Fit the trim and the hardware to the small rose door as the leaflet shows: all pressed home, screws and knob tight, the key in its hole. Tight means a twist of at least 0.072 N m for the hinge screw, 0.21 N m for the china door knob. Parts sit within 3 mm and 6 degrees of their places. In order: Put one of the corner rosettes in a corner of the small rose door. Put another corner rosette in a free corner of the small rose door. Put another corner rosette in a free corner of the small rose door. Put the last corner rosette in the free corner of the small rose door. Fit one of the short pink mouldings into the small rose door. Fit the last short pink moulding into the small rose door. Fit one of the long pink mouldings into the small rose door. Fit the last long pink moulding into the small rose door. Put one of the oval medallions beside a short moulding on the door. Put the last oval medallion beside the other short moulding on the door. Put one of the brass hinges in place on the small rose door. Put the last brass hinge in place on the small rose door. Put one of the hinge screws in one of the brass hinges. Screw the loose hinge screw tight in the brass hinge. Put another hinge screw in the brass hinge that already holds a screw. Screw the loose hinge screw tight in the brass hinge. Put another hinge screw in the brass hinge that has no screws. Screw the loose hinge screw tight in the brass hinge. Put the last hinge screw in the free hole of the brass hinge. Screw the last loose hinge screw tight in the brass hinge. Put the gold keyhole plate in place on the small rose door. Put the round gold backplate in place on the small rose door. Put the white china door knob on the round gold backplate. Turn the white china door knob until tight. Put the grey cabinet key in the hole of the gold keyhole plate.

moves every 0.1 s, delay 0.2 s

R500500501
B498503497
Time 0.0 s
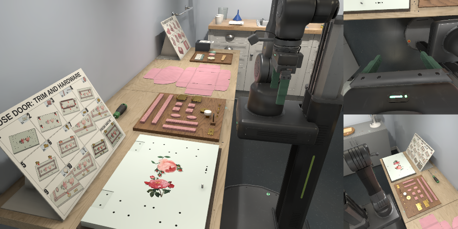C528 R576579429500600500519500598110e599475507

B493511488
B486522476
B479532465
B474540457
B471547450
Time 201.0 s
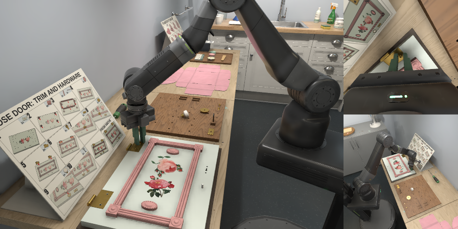C528 R472635452501600500564499577014e535510443

R501499500500448500500
R501499500500447500500
R502499500500447500500
R502499501500447500500
R501499501500447500500
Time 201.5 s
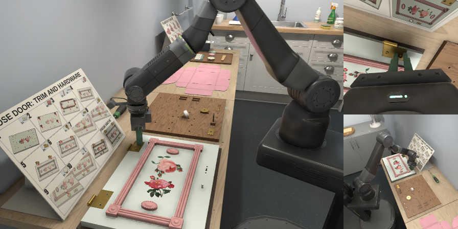C528 R472635452500600501468499595014e536510442

R501499500500448500500
R501499500500448500500
R501499500500447500500
R501499500500447500500
R501499500500447500500
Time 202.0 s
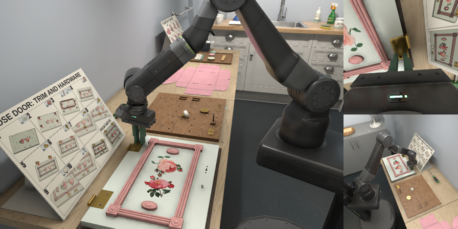C528 R472635452500600501403500523014e536510442

R501499500500447500500
R501499500500448500500
R502499500499448500500
R502499500499447500500
R501499501500450500486
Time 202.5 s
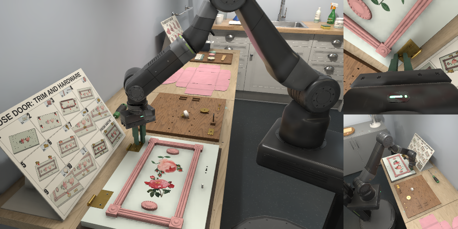C528 R472635452500600500429500429014e536510443

R501499501500467500500
R501499500
R501499500500517501500
R501499500500541501500
R501499500500551500500
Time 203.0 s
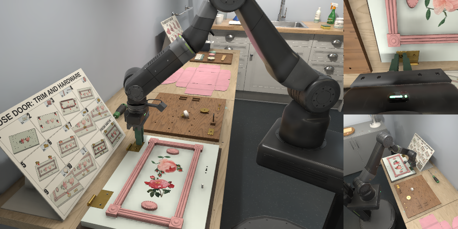C528 R472635452500600500478500403008e536510443

R501499500500553500500
R501499500500553500500
R501499500500552500500
R501499500500552500500
R501499500500553500500
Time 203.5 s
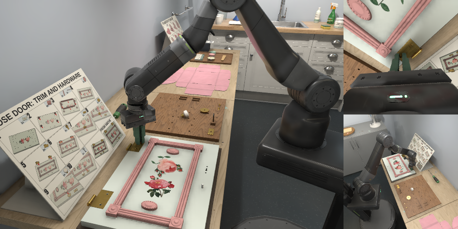C528 R472635452500600500407500464008e536510443

R501499500500553500500
R501499500500552500500
R501499500500552500500
R501499500500552500500
R501499500500552500500
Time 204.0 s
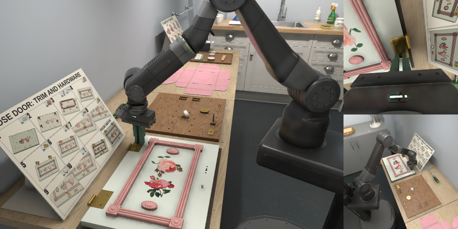C528 R472635452500600500420500560008e536510443

R501499500500553500500
R501499500500553501500
R501499500500552501500
R501499500500552500500
R501499500500553500500
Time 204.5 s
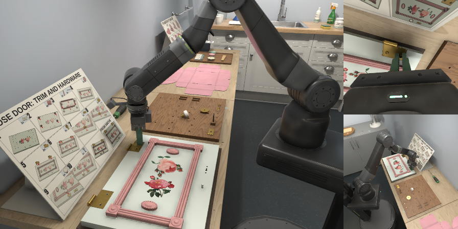C528 R472635452500600500508500600008e536510443

R501499500500553500500
R501499500500552500500
R501499500500552500500
R501499500500552500500
R501499500500552500500
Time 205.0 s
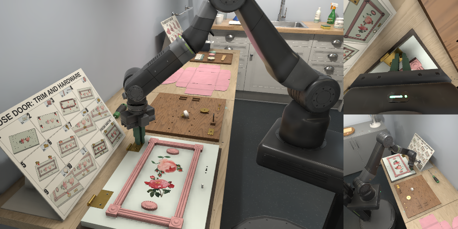C528 R472635452501600500589499546008e535510443

R501499500500553501500
R501499500500553501500
R501499500500552500500
R501499500500552500500
R501499500500549500514
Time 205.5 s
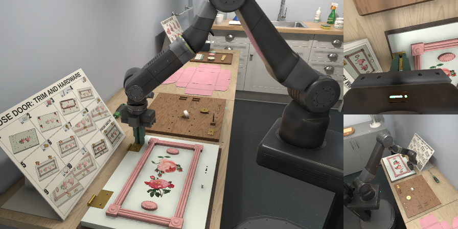C528 R472635452500600500586500449008e535510443

R501499500500533500506
R501499500500515501500
R501499500500505501500
hold
hold
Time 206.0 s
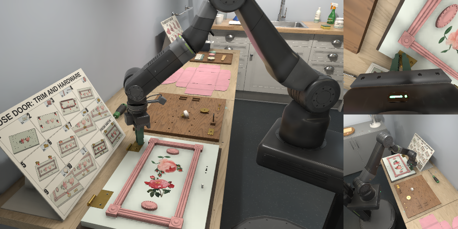C528 R472635452500600500541500409016e536510443

hold
hold
hold
R501499500500478500500
R501499500500455500500
R501499500500448500500
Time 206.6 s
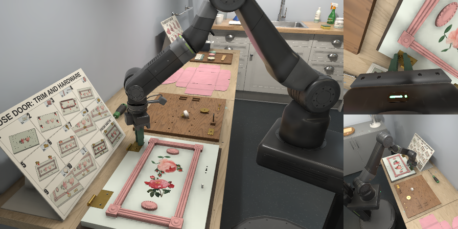C528 R472635452500600500553500415014e536510443

R502499501500448500500
R502499501500448500500
R501499500500447500500
R501499500500447500500
R501499500500448500500
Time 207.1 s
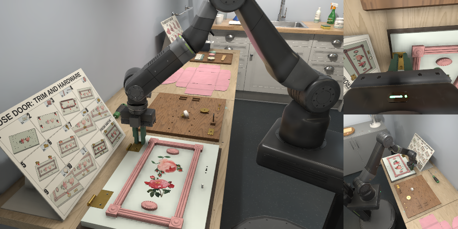C528 R472635452500600500600500499014e535510443

R501499500500448500500
R501499500500448500500
R501499500500448500500
R501499500500447500500
R501499500500447500500
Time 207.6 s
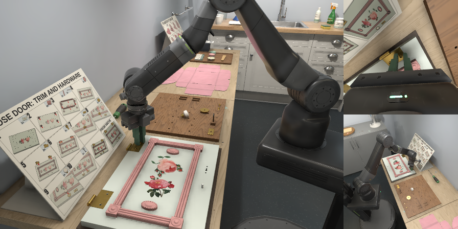C528 R472635452500600500554499584014e535510442

R502499501500448500500
R502499501500448500500
R501499500500447500500
R501499500500447500500
R501499500500448500500
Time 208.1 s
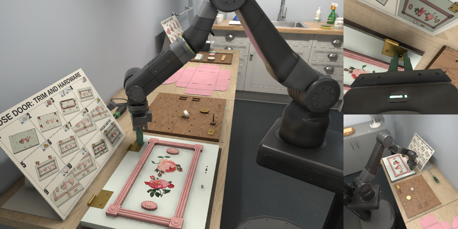C528 R472635452500600501457500590014e536510442

R501499500500448500500
R501499500500448500500
R501499500500448500500
R501499501500447500500
R502499501500447500500
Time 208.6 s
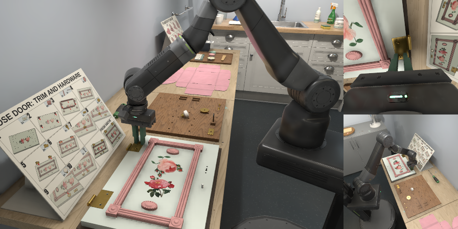C528 R472635452500600500401500512014e536510442

R502499500500448500500
R501499500500448500500
R501499500500448500500
R501499500499448500500
R501499500499451500486
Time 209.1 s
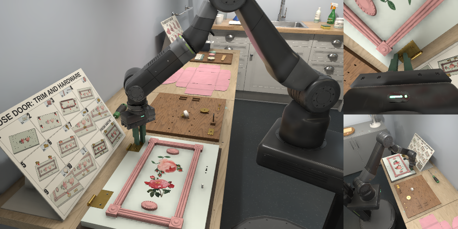C528 R472635452500600500437500422014e536510443

R501499500500467501500
hold
R502499500500517500500
R502499500500541500500
R502499500500551500500
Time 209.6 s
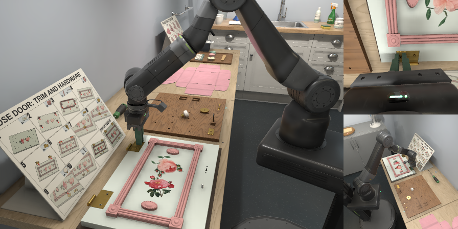C528 R472635452500600500470500405008e536510443

R501499500500553500500
R501499500500553500500
R501499500500552500500
R501499500500552500500
R501499500500553500500
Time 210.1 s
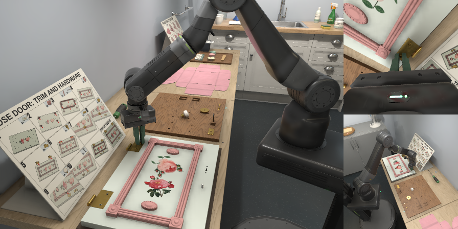C528 R472635452500600500404500473008e536510443

R501499500500553500500
R501499500500552500500
R501499500500552500500
R501499500500553501500
R501499500500553501500
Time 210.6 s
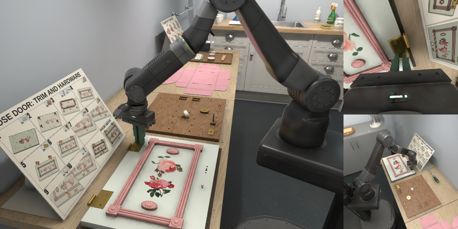C528 R472635452500600500426500568008e535510442

R501499500500552500500
R501499500500552500500
R501499500500552500500
R501499500500552500500
R501499500500553501500
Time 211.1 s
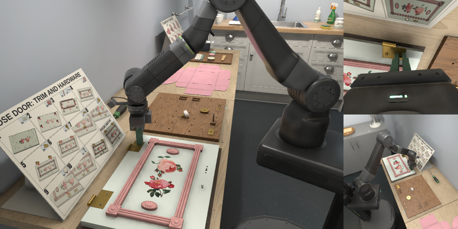C528 R472635452501600501518499598008e535510442

R501499500500553501500
R501499500500552500500
R501499500500552500500
R501499500500553501500
R501499501500553501500
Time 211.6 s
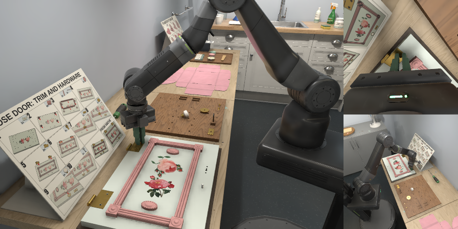C528 R472636452501600500593499537008e535510443

R501499501500552500500
R501499501500552500500
R501499500500553500500
R501499500500553500500
R501499500500549500514
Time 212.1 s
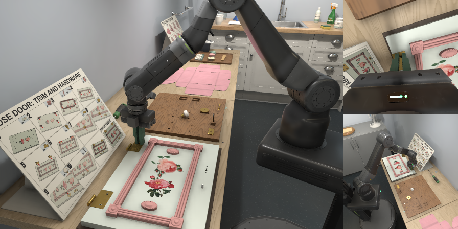C528 R472636452500600500580499440008e535510443

R501499500500533500506
R502499500500515500500
hold
R501499501500501501500
hold
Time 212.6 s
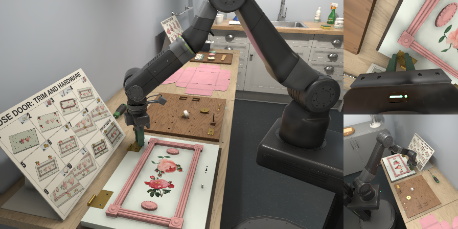C528 R472636452500600499540499408014e535510443

hold
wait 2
R502499500500477500500
R502499500500455500500
R501499500500448500500
R501499500500448500500
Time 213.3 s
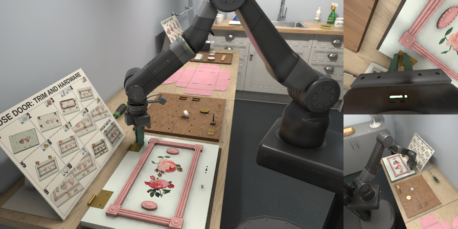C528 R472636452500600499561500421014e536510443

R501499500500448500500
R501499500500447500500
R501499500500447500500
R501499500500448500500
R501499500500448500500
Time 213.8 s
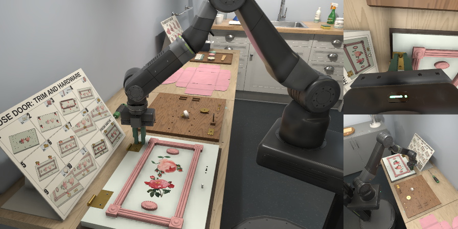C528 R472636452501600500600499509014e535510443

R501499500500448500500
R501499501500447500500
R501499501500447500500
R502499500500448500500
R502499500500448500500
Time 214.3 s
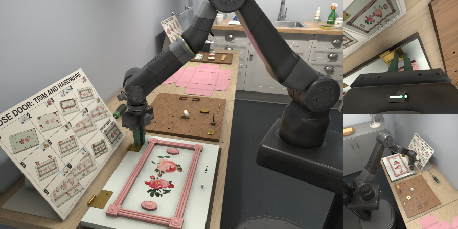C528 R472636452501600500545499589014e535510443

R501499500500447500500
R501499500500447500500
R501499500500448500500
R501499501500448500500
R501499501500448500500
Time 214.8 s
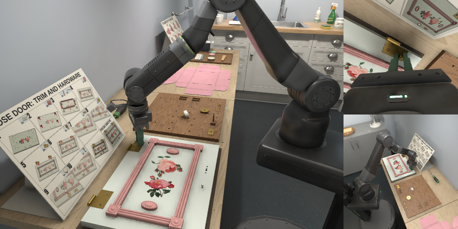C528 R472636452500600501448500586014e535510442

R501499500500448500500
R501499500500447500500
R501499500500447500500
R501499500500448500500
R502499500500448500500
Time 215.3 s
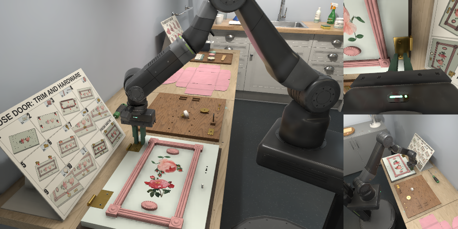C528 R472636452500600501400500502014e535510442

R502499500500447500500
R501499500499447500500
R501499500499448500500
R501499501500451500486
R501499501500467501500
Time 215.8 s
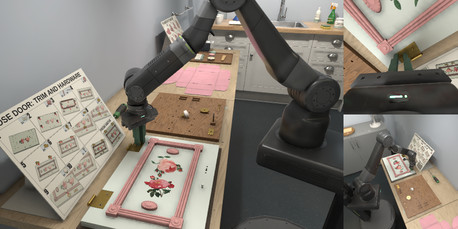C528 R472636452500600500446500416014e535510443

R501499500500489501500
R502499500500518500500
R502499500500541500500
R502499500500551500500
R502499500500553500500
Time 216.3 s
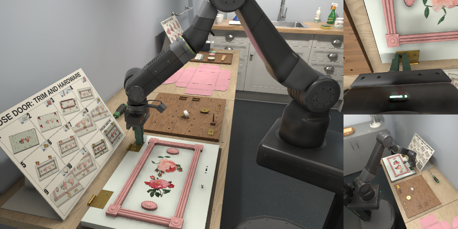C528 R472636452500600500461500408008e536510443

R501499500500552500500
R501499500500552500500
R501499500500553500500
R501499500500553500500
R501499500500552500500
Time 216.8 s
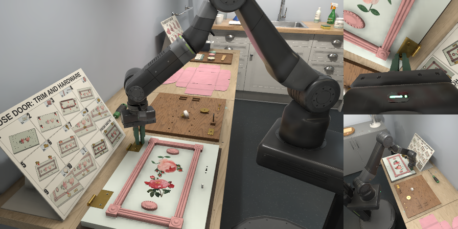C528 R472636452500600500401500484008e536510443

R501499500500552500500
R501499500500553501500
R501499500500553501500
R501499500500552500500
R501499500500552500500
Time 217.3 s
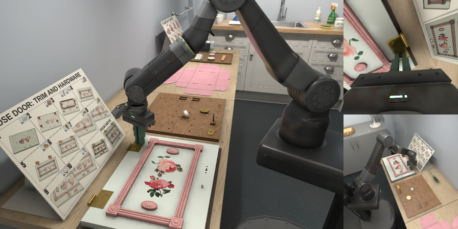C528 R472636452500600501434499575008e536510442

R501499500500553500500
R501499500500553501500
R501499500500552501500
R501499500500552500500
R501499500500553500500
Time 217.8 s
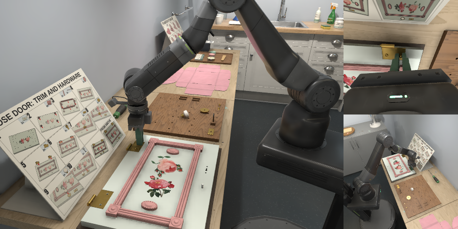C528 R472636452500600501529499596008e535510442

R501499501500553501500
R501499501500552501500
R501499501500552501500
R501499501500553500500
R501499501500553500500
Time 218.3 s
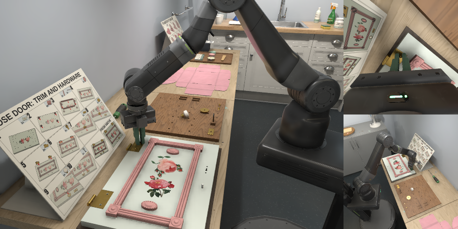C528 R472636452501600500596499527008e535510443

R501499501500552500500
R501498501500552500500
R501498501501553500500
R501498501501550500514
R501498501500533501506
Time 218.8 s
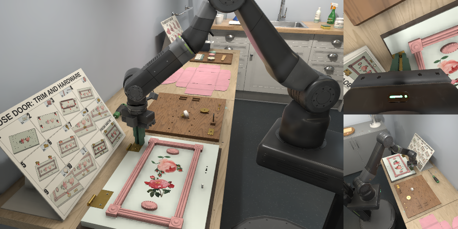C528 R472636452501600499574499432008e535510443

R502498500500515501500
hold
hold
R501499500
hold
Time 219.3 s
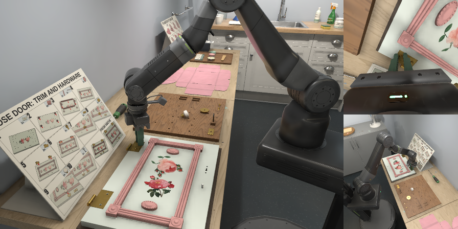C528 R472635452500600499539499408018e536510443

hold
hold
R502499500500478500500
R502499500500455500500
R501499501500448500500
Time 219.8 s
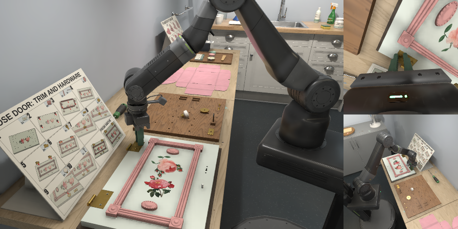C528 R472636452500600500552500414014e536510443

R501499501500448500500
R501499500500448500500
R501499500500448500500
R501499500500447500500
R501499500500447500500
